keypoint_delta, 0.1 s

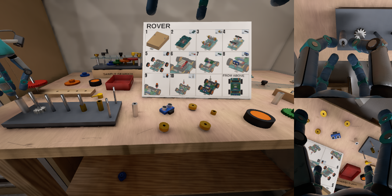R 76 -44 176, 0 100 0, -94 0 33, 126, tips 0 -73 123, 72 0 123, 0 72 123, -72 0 123. L -353 110 249, 0 100 2, 68 -1 74, 27, tips 0 21 123, 21 0 123, 0 -20 123, -21 0 123. Base. Head 19 29. Camera 203, 0 48 88, 100 0 0

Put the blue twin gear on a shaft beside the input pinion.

R500500500 L501488500503499502497499496t500500500i500500500m500500500r501500500
